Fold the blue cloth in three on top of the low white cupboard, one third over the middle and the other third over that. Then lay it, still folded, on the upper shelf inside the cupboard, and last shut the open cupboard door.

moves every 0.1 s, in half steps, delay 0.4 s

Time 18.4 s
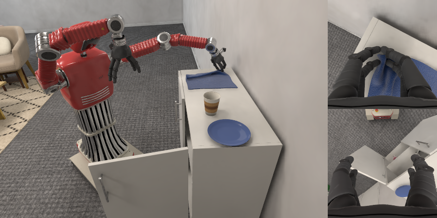C533 R443607495500600500572500569126t518426647i518574647m482574647r482426647e364567492 L600668632544587521541501409000t519502647i518489647m482488647r482515646e494610637

L506470458532522495500i500509498m500507499r500493499
L504476456530522495500i500509498m500508498r500492498
L507484454530522497500t500493496i500510495m500511495r500490496
L507496452529522499500t500481490i500525486m500527485r500475487
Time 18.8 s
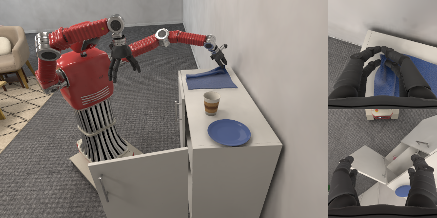C533 R443607495500600500572500569126t518426647i518574647m482574647r482426647e364567492 L601658628552582525527512404000t519503648i518490648m482492648r482513647e492604637

L508504448529522501500t500470480i500540471m500541470r500459473
L508510450531522501500t500463471i500549457m500550455r500450459
L507518452531520499500m500549456
L507526461529514499500t499465473
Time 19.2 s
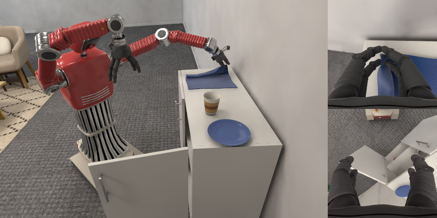C533 R443607495500600500572500569126t518426647i518574647m482574647r482426647e363567492 L603654617559573534509536407000t519504648i518492648m482493649r482512648e492601629

L506530466527506498500m500549457r500451460
L505532470525502498500r500451461
L504532476523500497500
L501520488515500497500
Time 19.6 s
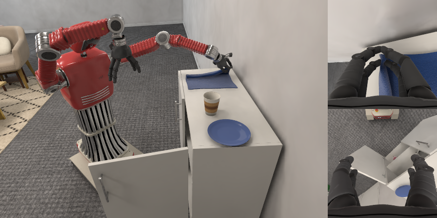C533 R443607495500600500572500569126t518426647i518574647m482574647r482426647e363567492 L605657607565564541496556417000t519501647i518493648m482494648r482511647e493604618

L499506496r500452461
hold
hold
hold
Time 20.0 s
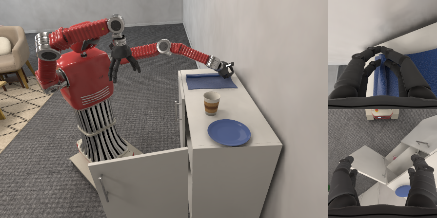C533 R443607495500600500572500569126t518426647i518574647m482574647r482426647e363567492 L607664602566556550495569428000t518501647i518493648m482494648r482511647e495612606

hold
hold
hold
hold
